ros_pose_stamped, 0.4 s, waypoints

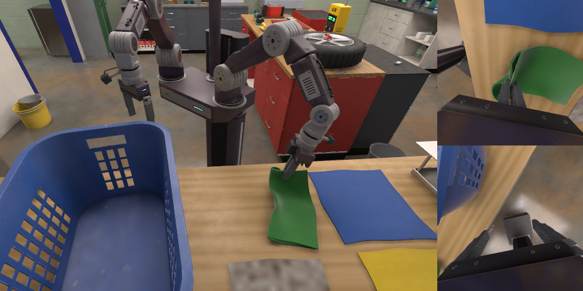R 404 46 1108, 0 0 -100, 0 -100 0, 110. L 179 545 970, 15 -19 -97, 81 58 2, 5. Camera 779 731 1570, -60 -50 -63, -65 76 1
right_pose: {position: {x: 0.4044, y: 0.0456, z: 1.1083}, orientation: {x: 1.000, y: 0.000, z: -0.001, w: 0.001}}
right_gripper: {position: 0.1100}
left_pose: {position: {x: 0.1787, y: 0.5451, z: 0.9701}, orientation: {x: 0.455, y: 0.882, z: -0.049, w: 0.113}}
left_gripper: {position: 0.0049}

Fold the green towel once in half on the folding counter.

right_pose: {position: {x: 0.4041, y: 0.0455, z: 1.1084}, orientation: {x: 1.000, y: 0.000, z: 0.000, w: 0.001}}
left_pose: {position: {x: 0.1676, y: 0.5372, z: 0.9540}, orientation: {x: 0.462, y: 0.874, z: 0.023, w: 0.148}}
left_gripper: {position: 0.0000}
